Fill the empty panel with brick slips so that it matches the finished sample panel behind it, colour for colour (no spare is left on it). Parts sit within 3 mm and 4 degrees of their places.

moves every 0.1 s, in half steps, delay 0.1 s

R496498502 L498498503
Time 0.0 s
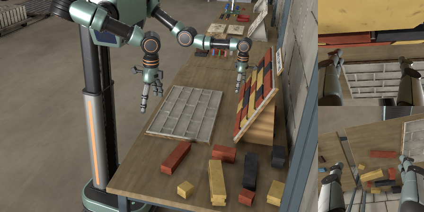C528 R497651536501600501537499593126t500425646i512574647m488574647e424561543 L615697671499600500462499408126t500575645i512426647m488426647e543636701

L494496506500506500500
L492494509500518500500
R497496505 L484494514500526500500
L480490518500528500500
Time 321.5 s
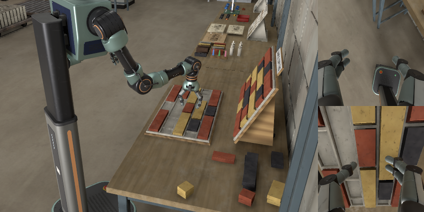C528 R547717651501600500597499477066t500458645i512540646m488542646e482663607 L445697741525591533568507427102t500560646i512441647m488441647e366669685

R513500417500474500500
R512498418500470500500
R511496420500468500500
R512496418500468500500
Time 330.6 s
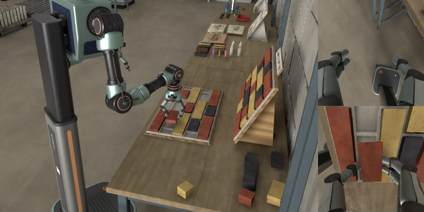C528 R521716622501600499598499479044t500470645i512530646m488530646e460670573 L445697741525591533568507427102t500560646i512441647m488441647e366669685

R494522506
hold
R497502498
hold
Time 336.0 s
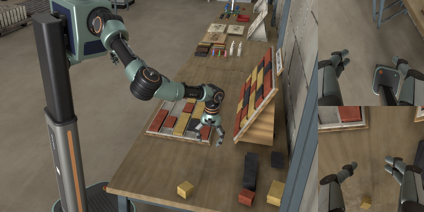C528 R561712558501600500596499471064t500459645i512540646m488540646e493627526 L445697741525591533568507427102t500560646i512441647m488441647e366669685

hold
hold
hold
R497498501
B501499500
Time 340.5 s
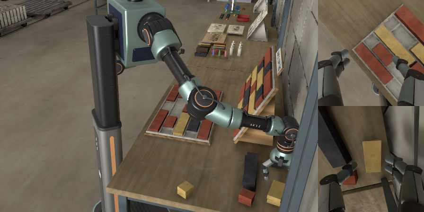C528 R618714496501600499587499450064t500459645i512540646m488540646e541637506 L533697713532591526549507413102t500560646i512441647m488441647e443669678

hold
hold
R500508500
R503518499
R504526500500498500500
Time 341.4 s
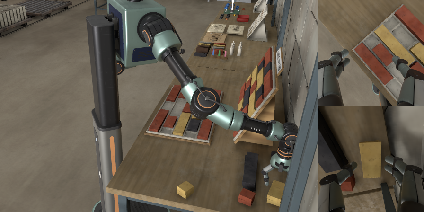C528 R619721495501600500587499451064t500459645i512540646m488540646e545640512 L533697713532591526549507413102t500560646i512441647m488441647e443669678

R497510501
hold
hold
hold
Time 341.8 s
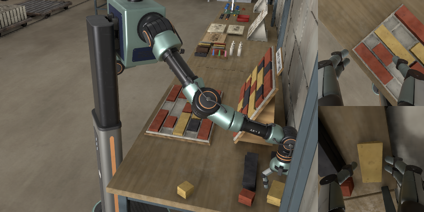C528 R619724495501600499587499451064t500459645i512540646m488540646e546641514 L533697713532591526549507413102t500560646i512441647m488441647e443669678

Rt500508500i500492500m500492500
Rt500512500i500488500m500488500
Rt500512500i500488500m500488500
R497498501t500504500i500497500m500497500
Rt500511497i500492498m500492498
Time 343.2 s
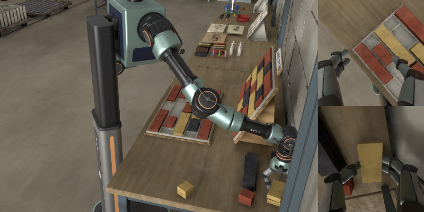C528 R619723495501600499587499451044t500470645i512530646m488531646e546641513 L533697713532591526549507413102t500560646i512441647m488441647e443669678

R478440513
R457448532500498500500
R436468555500496500500
R424482571500494500500
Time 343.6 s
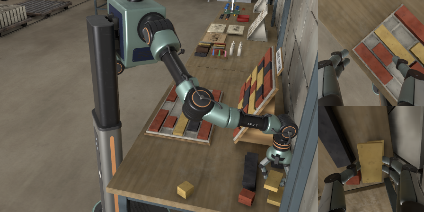C528 R613713500501600499588498452044t500470645i512530646m488531646e538636504 L533697713532591526549507413102t500560646i512441647m488441647e443669678

R426488579
R436494585502496501500
R444496592502496501500
R451496592502496501500
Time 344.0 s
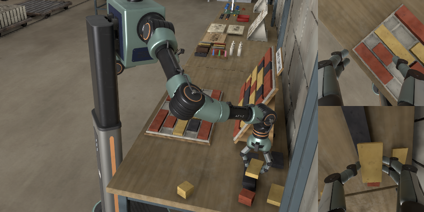C528 R599712516501600498589498455043t500470645i512530646m488530646e527628494 L533697713532591526549507413102t500560646i512441647m488441647e443669678

R454496591502496501500
R463498580503494499500
R466498571
R474498554500496500500
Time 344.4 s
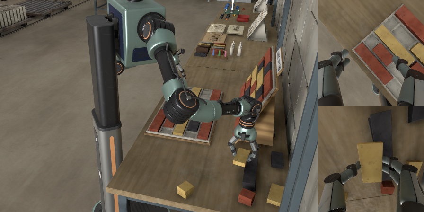C528 R591712534502600499591498458043t500470645i512530646m488530646e523634495 L533697713532591526549507413102t500560646i512441647m488441647e443669678

R483496536500496500500
R490496520
hold
R497498501
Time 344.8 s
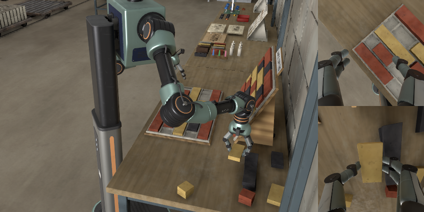C528 R588712540502600499592498460043t500470645i512530646m488530646e520640499 L533697713532591526549507413102t500560646i512441647m488441647e443669678

hold
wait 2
B500502500
B498509500
B496519500
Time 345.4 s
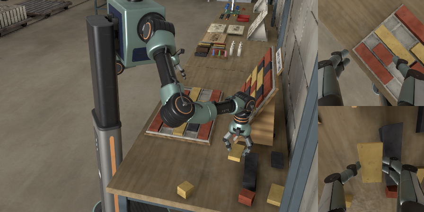C528 R588712540501600500592499460043t500470645i512530646m488530646e520640499 L533697713532591526549508413102t500560646i512441647m488441647e443669678

B494529500
B493539500
B491547500
B489555500
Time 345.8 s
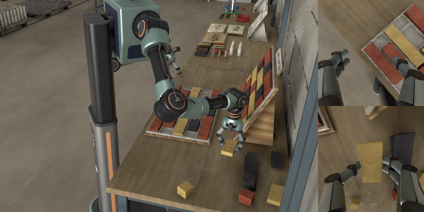C528 R580712552501600500592499460043t500470645i512530646m488530646e514640509 L526697724532591526549508413102t500560646i512441647m488441647e436669689

B488561500
B487566500
B486569500
B486570500
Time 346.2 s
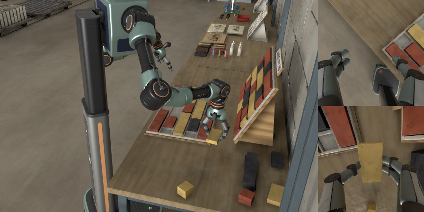C528 R567712574501600500592499460043t500470645i512530646m488530646e501640530 L512697747532591526549508413102t500560646i512441647m488441647e423669709

B486568500
B486569500
B487565500
B489558500
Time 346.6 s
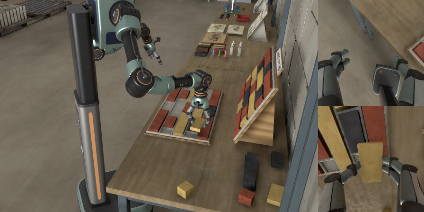C528 R551712599501600499592498460043t500470645i512530646m488530646e485640555 L496697772532591526549507413102t500560646i512441647m488441647e408669734

B490554500
B491545500
B493537500
B495527500
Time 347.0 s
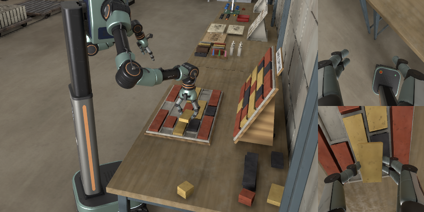C528 R539711618502600499592498460043t500470645i512530646m488530646e473640575 L485697791532591526549507413102t500560646i512441647m488441647e396669754

B497518500
hold
hold
hold
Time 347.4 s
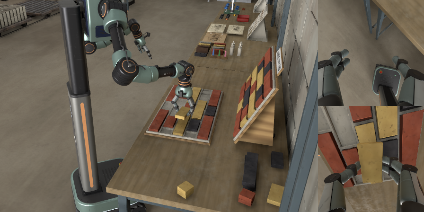C528 R536711624502600499592498460043t500470645i512530646m488530646e468640582 L481697796532591526549507413102t500560646i512441647m488441647e391669761

hold
hold
hold
R490496517500498500500
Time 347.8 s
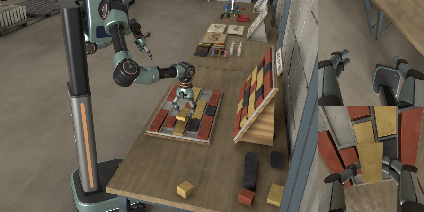C528 R536712622501600500592499460043t500470645i512530646m488530646e469640582 L482697795532591526549508413102t500560646i512441647m488441647e391669760

R483498532500496500500
R477498549500494500500
R469500566500494500500
R463500583500492500500
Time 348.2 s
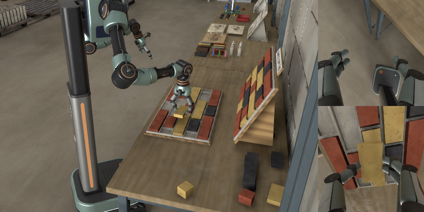C528 R533712630501600500593499463043t500470645i512530646m488530646e466645585 L482697795532591526549507413102t500560646i512441647m488441647e391669761

R458500596500492500500
R454498603498492499500
R449498602498494499500
R450498601500494500500
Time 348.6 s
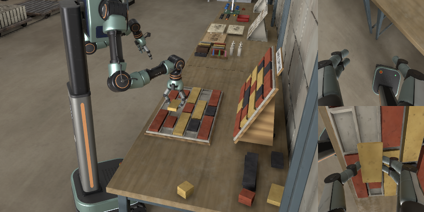C528 R524713650502600499595498468043t500470645i512530646m488530646e457662606 L482697795532591526549507413102t500560646i512441647m488441647e391669760

R452502597500494500500
R464520579500494500500
R475540553500494500500
R488546523
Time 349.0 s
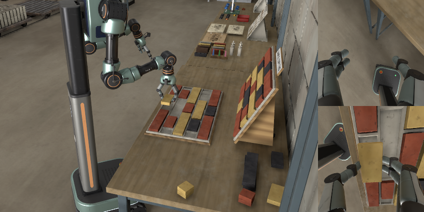C528 R516716668502600499596498472043t500470645i512530646m488530646e444671636 L482697796532591526549507413102t500560646i512441647m488441647e391669760

R495538504500496500500
R499522497
hold
hold
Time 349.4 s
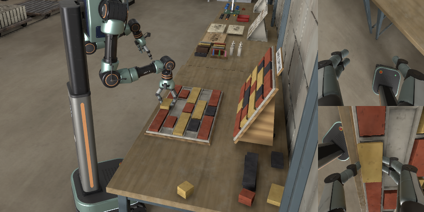C528 R515723669501600499597499474043t500470645i512530646m488530646e441670641 L482697795532591526549507413102t500560646i512441647m488441647e391669761

hold
hold
hold
R499498495
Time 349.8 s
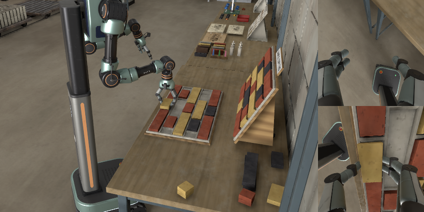C528 R515723670501600499597498474043t500470645i512530646m488530646e441670641 L482697796532591526549507413102t500560646i512441647m488441647e391669761

hold
hold
hold
R500498500500502500500
R505500499
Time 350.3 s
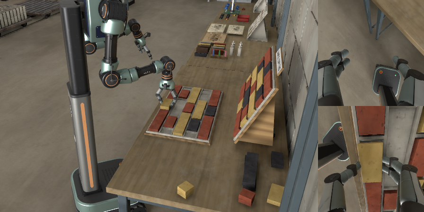C528 R515723669501600499597498474043t500470645i512530646m488530646e441670640 L482697796532591526549507413102t500560646i512441647m488441647e391669761

R507502497500502500500
R504502498
R500502500
R497502501
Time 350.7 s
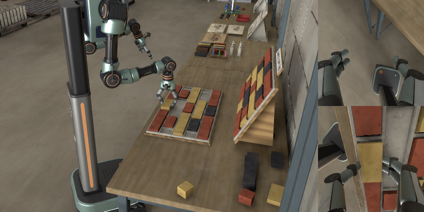C528 R516723669501600499596499473043t500470645i512530646m488530646e443671640 L482697796532591526549507413102t500560646i512441647m488441647e391669761

R497502501
Rt500528490i500476493
hold
hold
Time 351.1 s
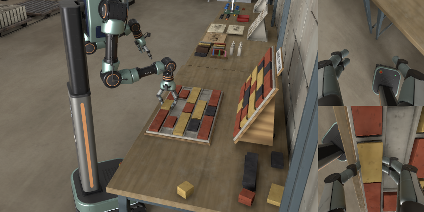C528 R516724669501600499596499473043t500470645i512530646m488530646e443671640 L482697796532591526549507413102t500560646i512441647m488441647e391669761

R498498499t500515496i500488497m500488497
Rt500501500i500500501m500500501
Rt500499500i500502500m500501500
Rt500498500i500503500m500503500
Rt500497499i500503499m500503499
Rt500492500i500507500m500508500
Rt500492500
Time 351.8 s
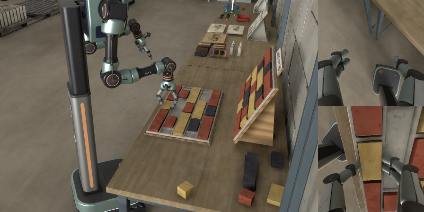C528 R516724669501600499596499473050t500467645i512534647m488534647e443671640 L482697796532591526549507413102t500560646i512441647m488441647e391669761

Rt500494501m500505500
hold
hold
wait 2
R498486499t500499500i500501500m500501500
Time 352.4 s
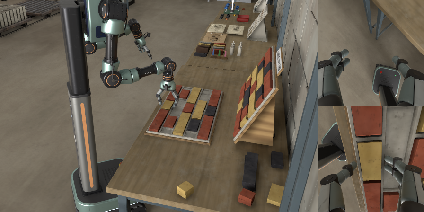C528 R516724669501600499596499473064t500459645i512539647m488540646e443671640 L482697796532591526549507413102t500560646i512441647m488441647e391669761

R498470496
R502456485
R510452469i500501500
R523466439
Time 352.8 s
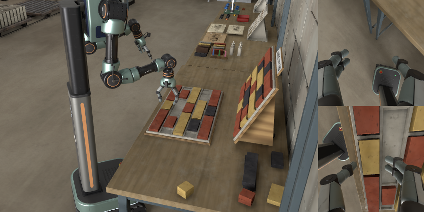C528 R517718667502600499596498473065t500458645i512540647m488541646e444671638 L482697796532591526549507413102t500560646i512441647m488441647e391669761

R535482416
R538494404
R540496400
R538498399
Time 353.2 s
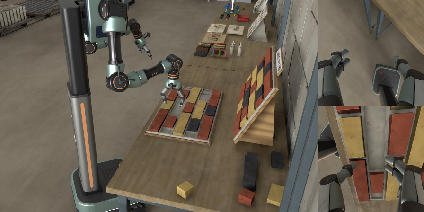C528 R524714650501600499596498473065t500458645i512540647m488541646e454666615 L482697795532591526549507413102t500560646i512441647m488441647e391669761

R539496402501502498500
R541496403
R543496400
R542498401
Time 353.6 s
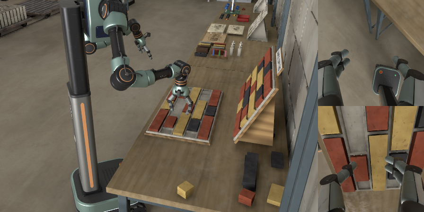C528 R533714630502600499596498472065t500458645i512540647m488541646e464650590 L482697795532591526549507413102t500560646i512441647m488441647e391669761

R538498404500502500500
R536498403
R536496403
R534496402
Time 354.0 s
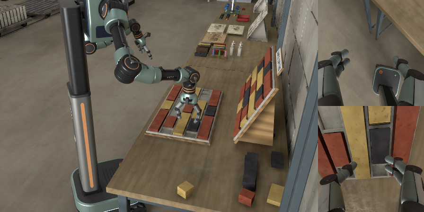C528 R542714609501600500596499471065t500458645i512540647m488541646e471635579 L482697795532591526549507413102t500560646i512441647m488441647e391669761

R531496407
R530496417
R528496431
R521498450
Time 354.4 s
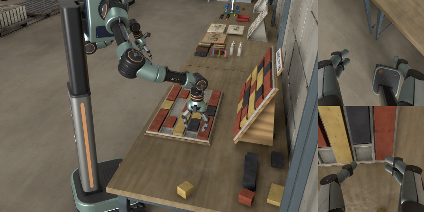C528 R549714590501600500596499471065t500458645i512540647m488541646e475627575 L482697795532591526549507413102t500560646i512441647m488441647e391669761

R515498464498502499500
R506498483
hold
hold
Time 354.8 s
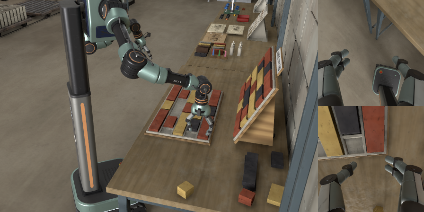C528 R552714583501600500595499470065t500458645i512540647m488541646e478628577 L482697795532591526549507413102t500560646i512441647m488441647e391669761

hold
R497498501500500500500
hold
B501497500
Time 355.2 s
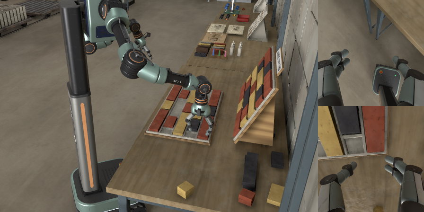C528 R552714583501600500595498470065t500458645i512540647m488541646e478628577 L482697795532591526549507413102t500560646i512441647m488441647e391669761

B502488500
B505475500
B507462500
B510450500
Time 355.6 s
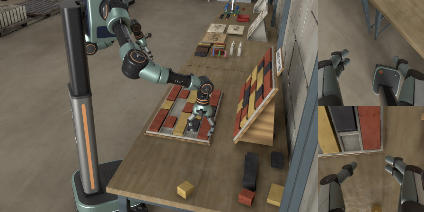C528 R555713579502600499595498470065t500458645i512540647m488541646e480628573 L484697791532591525549507413102t500560646i512441647m488441647e394669757

B511443500
B512438500
B512436500
B512436500
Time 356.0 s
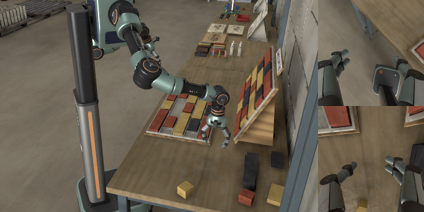C528 R569715556501600500595499470065t500458645i512540647m488541646e492628553 L499697768532591526549508413102t500560646i512441647m488441647e406669737

B512441500
B510448500
B508458500
B506469500
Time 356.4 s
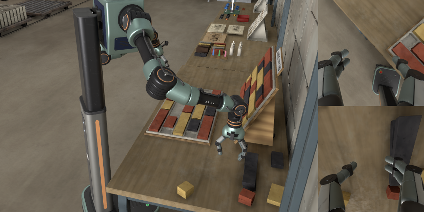C528 R582715536501600500596499470065t500458645i512540647m488541646e506628531 L512697747532591526549508413102t500560646i512441647m488441647e419669716

B504482500
hold
hold
hold
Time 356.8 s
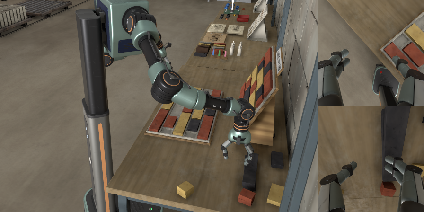C528 R585714530501600500596499470065t500458645i512540647m488541646e510628523 L515697742532591526549508413102t500560646i512441647m488441647e424669709

hold
hold
hold
hold
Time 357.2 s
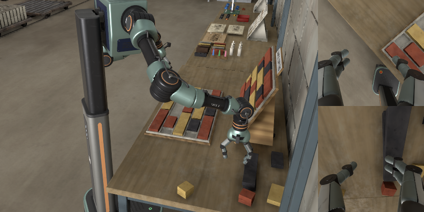C528 R585714531501600500595499470065t500458645i512540647m488541646e510628524 L515697743532591526549507413102t500560646i512441647m488441647e424669708

hold
hold
hold
R512496503
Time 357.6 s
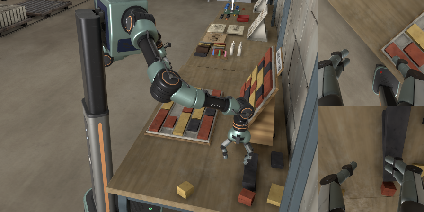C528 R585714531502600500596498470065t500458645i512540647m488541646e510628524 L515697743532591526549507413102t500560646i512441647m488441647e424669708

R531496500
R553496495
R565498490
R559498492
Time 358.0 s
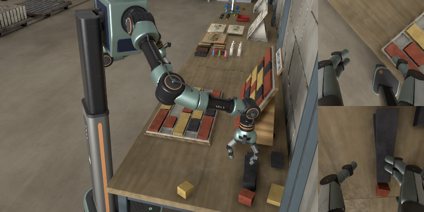C528 R593714530501600500595499470065t500458645i512540647m488541646e515634529 L515697742532591526549508413102t500560646i512441647m488441647e424669708

R544496494
R521496496
hold
hold
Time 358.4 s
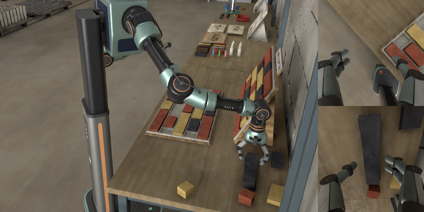C528 R601714529501600500596499470065t500458645i512540647m488541646e524638538 L515697743532591526549507413102t500560646i512441647m488441647e424669708

hold
hold
hold
R498496503
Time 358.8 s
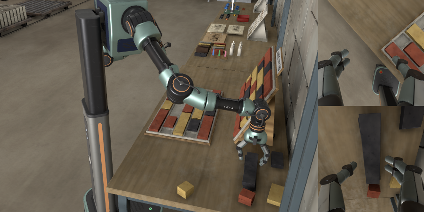C528 R601714529501600500596499470065t500458645i512540647m488541646e524638538 L515697742532591526549507413102t500560646i512441647m488441647e424669708

R498496503
hold
hold
R498508503
R500518504
